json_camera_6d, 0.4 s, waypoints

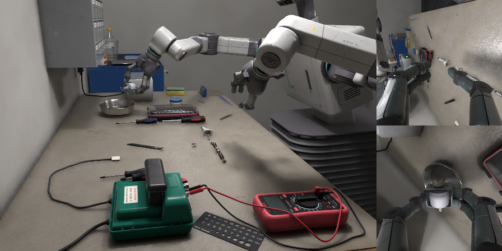R -233 -161 1239, -59 71 37, 66 70 -28, 44, tips 0 -31 145, 12 30 146, -12 30 146. L 154 -86 898, -20 36 91, 18 93 -32, 31, tips 0 24 145, 12 -23 147, -12 -23 146. Camera 381, 2 -94 -33
{"right": {"position": [-0.233, -0.161, 1.239], "rotation": [0.458, -0.083, 0.885, 0.661, 0.697, -0.277], "gripper": 0.044, "thumb": [0.000, -0.031, 0.145], "index": [0.012, 0.030, 0.146], "middle": [-0.012, 0.030, 0.146]}, "left": {"position": [0.154, -0.086, 0.898], "rotation": [0.963, -0.098, 0.252, 0.180, 0.928, -0.325], "gripper": 0.031, "thumb": [0.000, 0.024, 0.145], "index": [0.012, -0.023, 0.147], "middle": [-0.012, -0.023, 0.146]}}

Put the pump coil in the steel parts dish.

{"right": {"position": [-0.267, -0.152, 1.250], "rotation": [0.430, 0.020, 0.903, 0.626, 0.713, -0.314], "gripper": 0.029, "thumb": [0.000, -0.003, 0.136], "index": [0.012, 0.007, 0.138], "middle": [-0.012, 0.006, 0.139]}, "left": {"position": [0.154, -0.086, 0.898], "rotation": [0.963, -0.098, 0.252, 0.180, 0.929, -0.325], "gripper": 0.031, "thumb": [0.000, 0.025, 0.145], "index": [0.012, -0.023, 0.147], "middle": [-0.012, -0.023, 0.146]}}
